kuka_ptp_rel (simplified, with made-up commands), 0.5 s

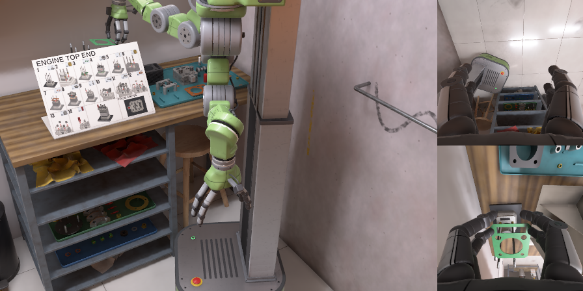R joints 51 24 57 34 72 -150 -104, 451 -589 1024, 14 9 -99, -48 88 1, 37, tips 18 -29 145, 18 24 145, -18 41 147, -18 -39 147. L joints 87 -57 87 81 123 144 -122, 96 468 924, 0 0 -100, 93 37 0, 126, tips 18 74 147, 18 -74 147, -18 -74 147, -18 74 147. Torso joints 734. Base. Camera 225 1472 1782, -10 -84 -54, -99 10 2

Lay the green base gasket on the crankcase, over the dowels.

R: PTP_REL {A1 -1.77, A2 17.05, A3 -15.71, A4 -4.61, A5 -6.24, A6 7.82, A7 -6.02}
R: GRIP(35.2)
R: SET_thumb({thumb_x 0.0, thumb_y 1.2, thumb_z 0.0})
R: SET_index({index_x 0.0, index_y -1.6, index_z -0.3})
R: SET_middle({middle_x 0.0, middle_y -2.0, middle_z -1.0})
R: SET_ring({ring_x 0.0, ring_y 3.0, ring_z -0.1})
L: PTP_REL {A1 0.11, A2 0.12, A3 -0.13, A4 -0.06, A5 0.11, A6 -0.11, A7 -0.01}
